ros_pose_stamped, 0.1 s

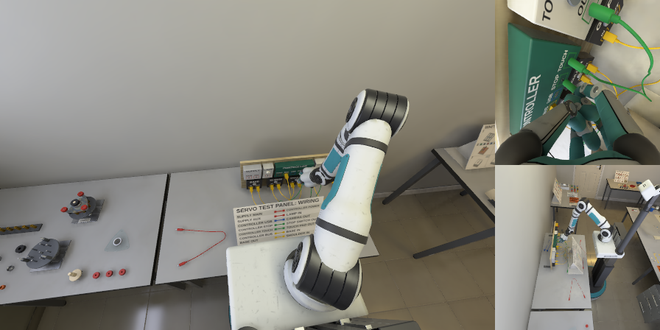R 541 -205 981, 51 4 -86, -74 52 -42, 18, tips 0 32 85, 5 -2 143, -6 -10 125, -5 4 144, 18 6 101. Base. Camera 15 174 1875, 59 -9 -80, -14 -99 0
pose: {position: {x: 0.5408, y: -0.2050, z: 0.9813}, orientation: {x: -0.475, y: 0.839, z: -0.112, w: 0.240}}
gripper: {position: 0.0181}
thumb: {thumb_x: 0.0000, thumb_y: 0.0324, thumb_z: 0.0847}
index: {index_x: 0.0054, index_y: -0.0021, index_z: 0.1427}
middle: {middle_x: -0.0062, middle_y: -0.0104, middle_z: 0.1246}
ring: {ring_x: -0.0053, ring_y: 0.0039, ring_z: 0.1441}
little: {little_x: 0.0185, little_y: 0.0061, little_z: 0.1010}
base: {forward: 0.0000, left: 0.0000, turn_left: 0.000}

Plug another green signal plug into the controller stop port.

pose: {position: {x: 0.5439, y: -0.2055, z: 0.9814}, orientation: {x: -0.475, y: 0.839, z: -0.113, w: 0.241}}
gripper: {position: 0.0278}
thumb: {thumb_x: 0.0000, thumb_y: 0.0280, thumb_z: 0.0999}
index: {index_x: -0.0120, index_y: 0.0053, index_z: 0.1282}
middle: {middle_x: -0.0149, middle_y: -0.0195, middle_z: 0.1065}
ring: {ring_x: 0.0093, ring_y: -0.0100, ring_z: 0.1285}
little: {little_x: 0.0205, little_y: 0.0072, little_z: 0.0905}
base: {forward: 0.0001, left: 0.0000, turn_left: 0.000}
